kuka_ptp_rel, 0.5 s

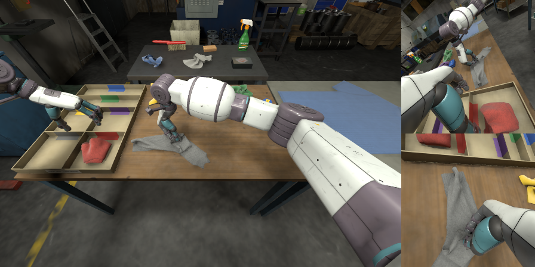R joints 93 12 -80 85 67 -91 20, 649 118 838, -37 -45 -81, 52 62 -58, 0, tips 23 51 151, 29 71 154, 6 68 153. L joints 99 81 -80 97 120 -65 -63, 624 479 962, -1 0 -100, -34 94 0, 92, tips 21 -2 153, 30 -114 155, 6 -114 154. Torso joints 456. Base. Head 0 50. Camera 205 0 1409, 64 0 -77, 0 -100 0

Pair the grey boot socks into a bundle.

R: PTP_REL {A1 0.30, A2 0.70, A3 -0.57, A4 0.99, A5 0.54, A6 0.28, A7 0.51}
R: SET_thumb({thumb_x -2.0, thumb_y -22.9, thumb_z 9.3})
R: SET_index({index_x 0.4, index_y 15.9, index_z 6.1})
R: SET_middle({middle_x -0.7, middle_y 8.5, middle_z 3.2})
L: PTP_REL {A1 -0.11, A2 -0.04, A3 -0.08, A4 -0.04, A5 0.00, A6 0.08, A7 -0.06}
L: GRIP(91.9)
SET_torso({t1 0.9})
